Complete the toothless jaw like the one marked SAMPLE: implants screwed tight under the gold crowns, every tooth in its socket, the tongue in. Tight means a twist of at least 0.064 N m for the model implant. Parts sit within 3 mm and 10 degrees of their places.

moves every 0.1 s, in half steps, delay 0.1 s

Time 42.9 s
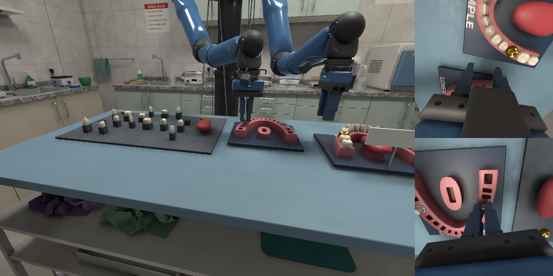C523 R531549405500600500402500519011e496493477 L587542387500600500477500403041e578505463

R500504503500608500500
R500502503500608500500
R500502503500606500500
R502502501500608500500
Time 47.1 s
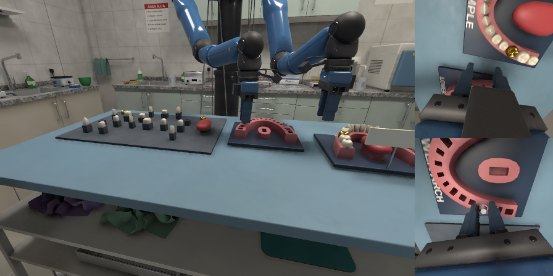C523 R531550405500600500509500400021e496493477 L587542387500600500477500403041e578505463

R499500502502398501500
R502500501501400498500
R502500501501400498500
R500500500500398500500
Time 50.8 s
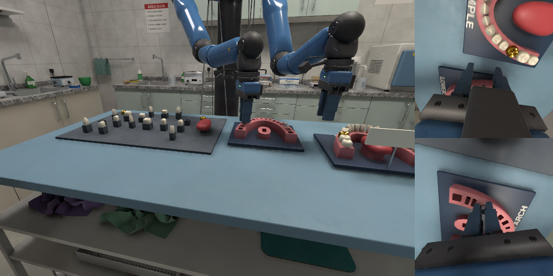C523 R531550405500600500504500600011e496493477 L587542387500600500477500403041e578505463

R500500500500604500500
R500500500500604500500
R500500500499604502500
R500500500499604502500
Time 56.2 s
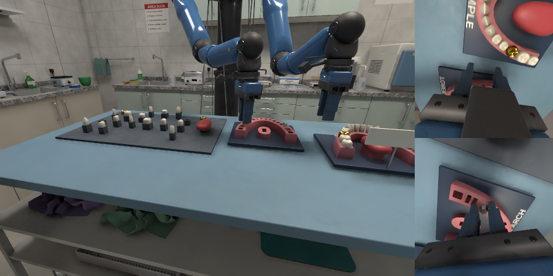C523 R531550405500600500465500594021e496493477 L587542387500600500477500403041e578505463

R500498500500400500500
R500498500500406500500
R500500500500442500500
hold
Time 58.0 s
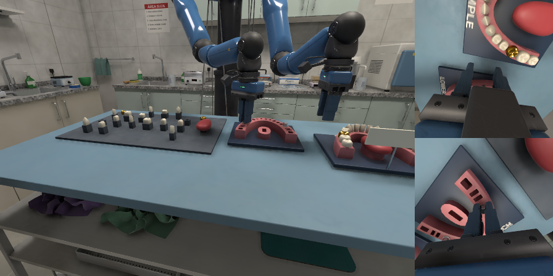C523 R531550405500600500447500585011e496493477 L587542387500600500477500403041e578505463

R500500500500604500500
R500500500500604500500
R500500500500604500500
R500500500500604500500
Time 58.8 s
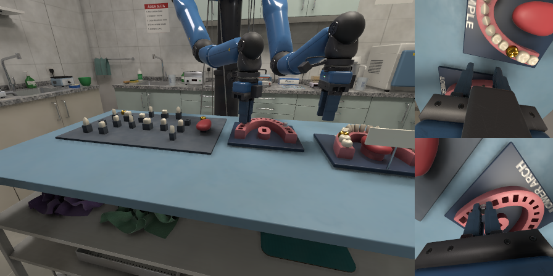C523 R531550405500600500587500550011e496493477 L587542387500600500477500403041e578505463

R500500500500606500500
R500500500499604502500
R500500500499604502500
R500500500500604500500
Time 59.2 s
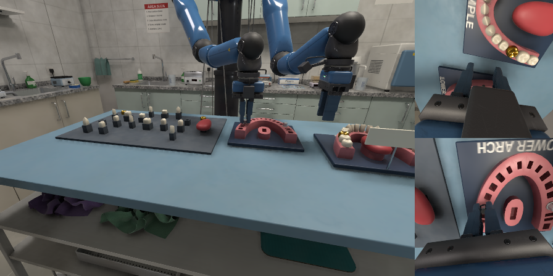C523 R531550405499600500596501472011e496493477 L587542387500600500477500403041e578505463

R500500500500604500500
R498500499499604502500
R498500499499604502500
R498500499499604502500
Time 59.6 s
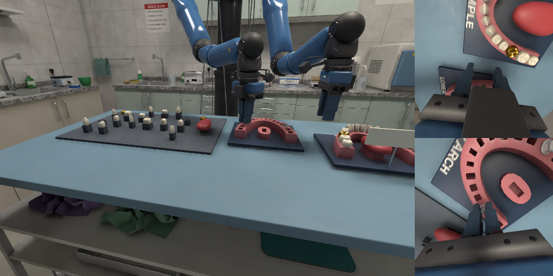C523 R531551405500600501555501417011e496492477 L587542387500600500477500403041e578505463

R500500500499606502500
R500500500499606502500
R500500500500604500500
R500500500500604500500
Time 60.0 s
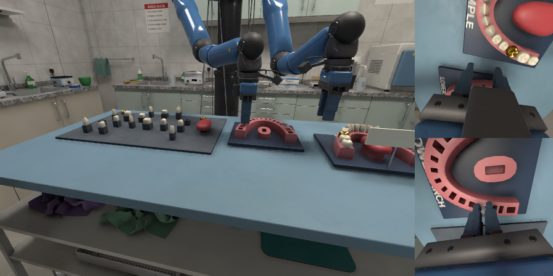C523 R531551405500600501468500405011e496492477 L587542387500600500477500403041e578505463

R499500502499596502514
R499500502499560502510
hold
R499498502500502500500
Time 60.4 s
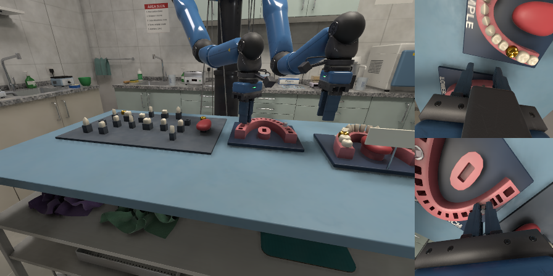C523 R531551405500600500422500438011e496493477 L587542387500600500477500403041e578505463

hold
hold
hold
R500500500
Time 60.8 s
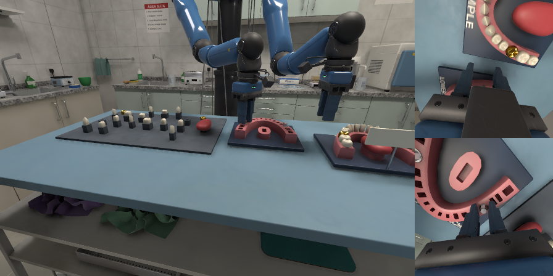C523 R531550405500600500422500437021e496493477 L587542387500600500477500403041e578505463

hold
hold
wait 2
R500498500500496500500
R500500500500480500500
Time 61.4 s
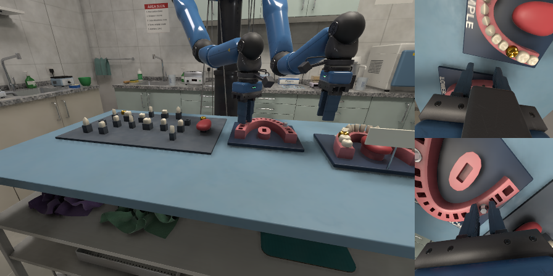C523 R531551405500600500422500437021e496493477 L587542387500600500477500403041e578505463

R500500500500460500500
R500500500500436500500
R500500500500414500500
R500500503500406500500
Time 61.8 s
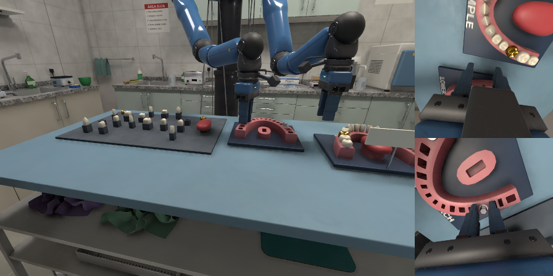C523 R531551405500600500452500412021e496493477 L587542387500600500477500403041e578505463

R500498503500404500500
R500498500500404500500
R500500500501404498500
R500500500501404498500
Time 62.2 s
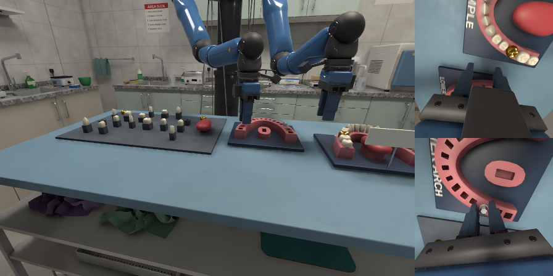C523 R531551405500600500524500403021e496493477 L587542387500600500477500403041e578505463

R500500500500404500500
R500498500500404500500
R499498502500406500500
R500500500500406500500
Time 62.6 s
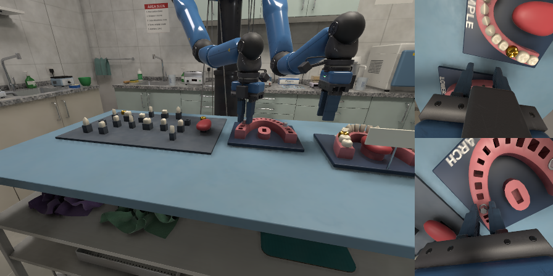C523 R531550405500600500588500453021e496493477 L587542387500600500477500403041e578505463

R500500500500404500500
R500498500500404500500
R499500502500404500500
R499500502500404500500
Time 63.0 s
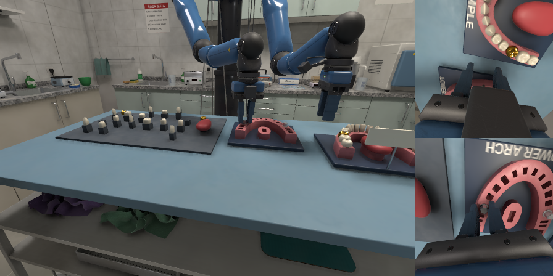C523 R531551405500600500599500515021e496493477 L587542387500600500477500403041e578505463

R500500500500410500500
R500500500500446500500
R500498500500482500500
hold
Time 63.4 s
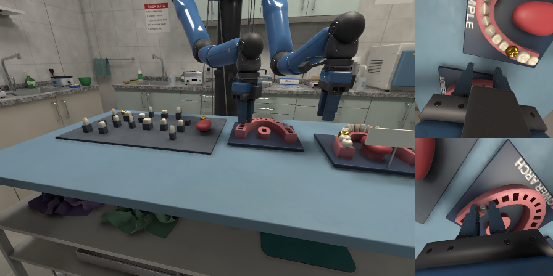C523 R531551405500600500578500563021e496493477 L587542387500600500477500403041e578505463

R500500500500500500479
hold
hold
hold
hold
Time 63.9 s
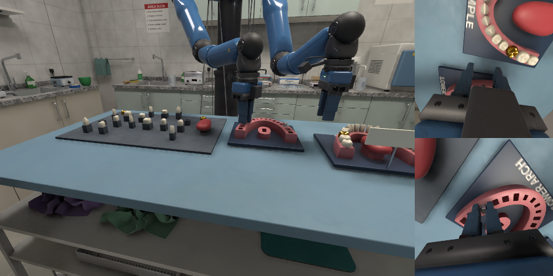C523 R531551405500600500578500563012e496493477 L587542387500600500477500403041e578505463

R500498500
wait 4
R499496502
hold
hold
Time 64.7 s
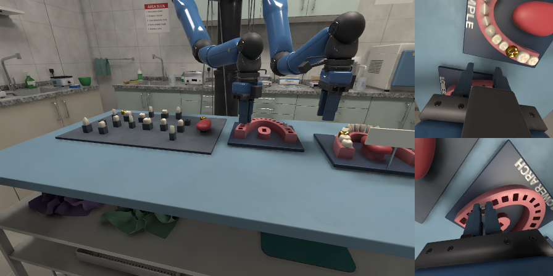C523 R531551405500600500578500563011e496493477 L587542387500600500477500403041e578506463

hold
R499496502500544500500
R499496502500588500500
R499496502499600502500
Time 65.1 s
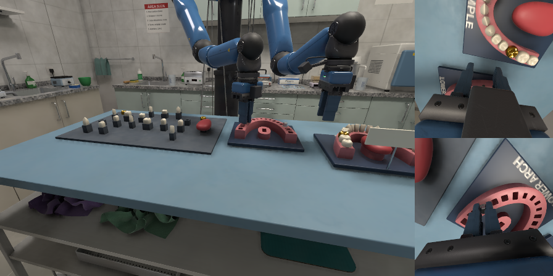C523 R531551405500600500590500543011e496493477 L587542387500600500477500403041e578505463

R499496502499600502500
R499496502500600500500
R499496502500602500500
R499496502500602500500
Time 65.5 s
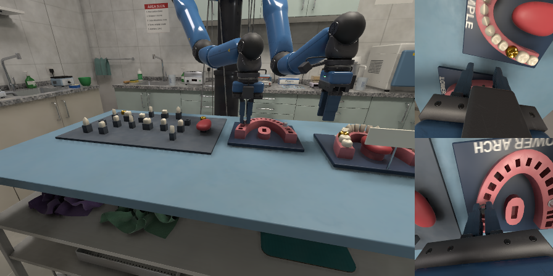C523 R531551405500600500595500468011e496493477 L587542387500600500477500403041e578505463

R499496502500602500500
R499496502500600500500
R499496502500600500500
R499496502500602500500
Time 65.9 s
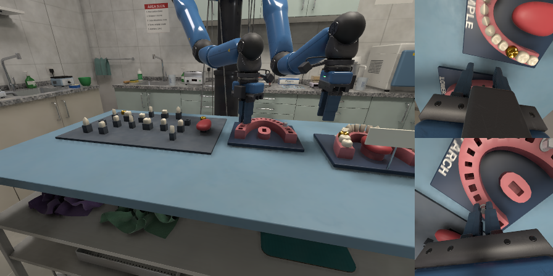C523 R531551405500600500553500415011e496493477 L587542387500600500477500403041e578505463

R499496502500598500500
R499496502500582500500
R499496502500564500500
R499496502500556500500
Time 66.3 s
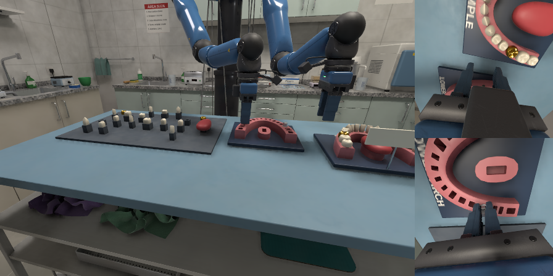C523 R531551405500600500478500402011e496493477 L587542387500600500477500403041e578505463

R499496502500554500500
R499496502499554502500
R500496500499552502500
R500496500500532500500
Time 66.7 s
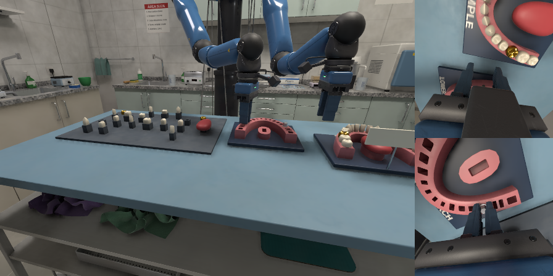C523 R531551405499600500441500419013e496493477 L587542387500600500477500403041e578505463

hold
hold
R500496500500502500514
R500496500500502500510
hold
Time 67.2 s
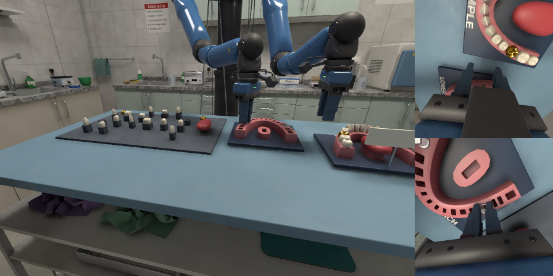C523 R531551405500600500434500425013e496493477 L587542387500600500477500403041e578505463

hold
hold
hold
hold
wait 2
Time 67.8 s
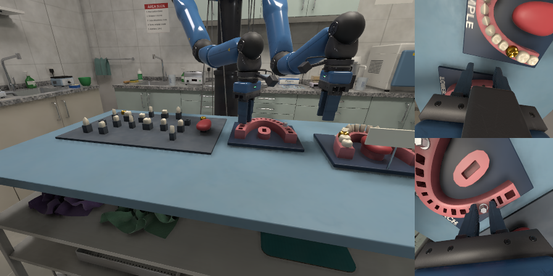C523 R531550405500600500434500425023e496493477 L587542387500600500477500403041e578505463

hold
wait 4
R499492502
R499484502
R500474500
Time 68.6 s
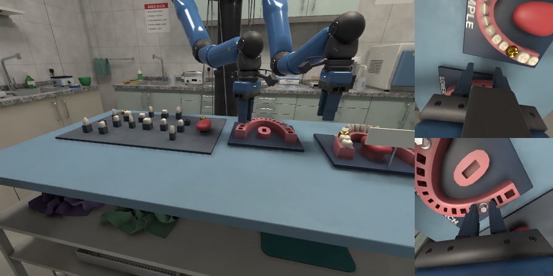C523 R531549405500600500434500425023e496493477 L587542387500600500477500403041e578505463

R497466500500498500518
R478466496500484500500
R454476491501468498500 L496500499
R424488485501450498500 L477498497
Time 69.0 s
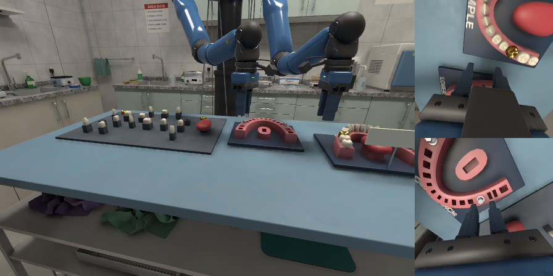C523 R526542404500600500444500417028e493494477 L587542387500600500477500403041e578505463

R398496483500432500500 L452498496
R380500486500420500500 L421498498
R372500490500414500500 L397500500
R370500496500412500500 L384500504
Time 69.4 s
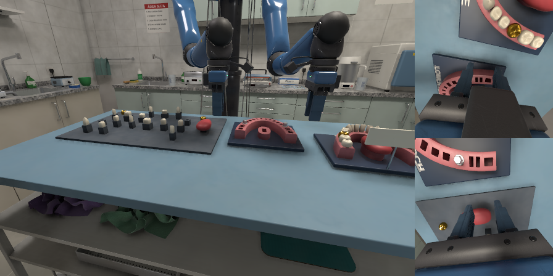C523 R501542401501600500499500400041e482498478 L571542386500600500477500403041e572506463

R370500502499410502500 L376498511
R371500508499410502500 L374498520
R372498513500412500500 L375500526
R373500519502412501500 L376500534
